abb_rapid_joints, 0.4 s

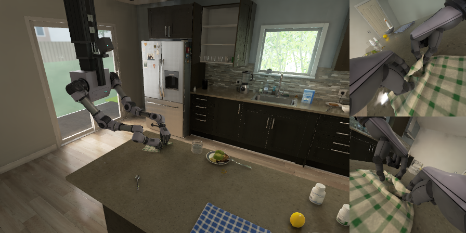R joints 27 -12 62 30 -38 -35, 668 -53 21, 29 33 -90, 86 33 40, 0, tips 16 41 125, 21 51 126, 5 46 125, -12 43 56, -28 40 51. L joints 40 -14 47 20 -52 -36, 668 22 28, 3 -19 -98, -80 58 -14, 21, tips 15 -29 124, 22 -65 125, 5 -65 125, -11 -40 66, -27 -38 60. Torso joints 600. Base. Camera 1280 -1278 852, -34 86 -37, 93 36 0
T_ROB_R: MoveAbsJ [26.7,-11.8,62.0,29.5,-37.5,-34.6], vmax, fine, tool0;
T_ROB_R: g_MoveTo 0.0;
T_ROB_R: Set_thumb [15.6,40.8,125.0];
T_ROB_R: Set_index [20.7,51.2,125.9];
T_ROB_R: Set_middle [5.0,45.7,124.9];
T_ROB_R: Set_ring [-11.8,42.8,55.6];
T_ROB_R: Set_little [-27.7,40.0,50.6];
T_ROB_L: MoveAbsJ [40.0,-14.4,46.7,20.5,-52.2,-35.8], vmax, fine, tool0;
T_ROB_L: g_MoveTo 21.0;
T_ROB_L: Set_thumb [15.3,-28.9,124.0];
T_ROB_L: Set_index [22.1,-64.9,124.7];
T_ROB_L: Set_middle [5.0,-64.9,125.1];
T_ROB_L: Set_ring [-11.3,-40.1,65.8];
T_ROB_L: Set_little [-27.1,-37.7,59.7];
Set_torso [600.3];
Set_base [0.0,0.0,0.0];

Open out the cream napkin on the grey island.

T_ROB_R: MoveAbsJ [26.7,-11.8,62.1,29.5,-37.6,-34.6], vmax, fine, tool0;
T_ROB_R: Set_thumb [19.5,73.0,108.7];
T_ROB_R: Set_index [18.7,31.6,117.7];
T_ROB_R: Set_middle [5.0,31.9,116.0];
T_ROB_R: Set_ring [-11.7,42.8,55.5];
T_ROB_R: Set_little [-27.5,39.9,50.9];
T_ROB_L: MoveAbsJ [40.6,-14.2,44.3,21.1,-50.6,-36.3], vmax, fine, tool0;
T_ROB_L: g_MoveTo 13.7;
T_ROB_L: Set_thumb [15.3,-35.9,122.5];
T_ROB_L: Set_index [22.1,-62.9,124.7];
T_ROB_L: Set_middle [5.0,-61.9,124.1];
T_ROB_L: Set_ring [-11.3,-40.1,63.8];
T_ROB_L: Set_little [-27.0,-37.7,57.7];
Set_base [-0.1,0.0,0.0];
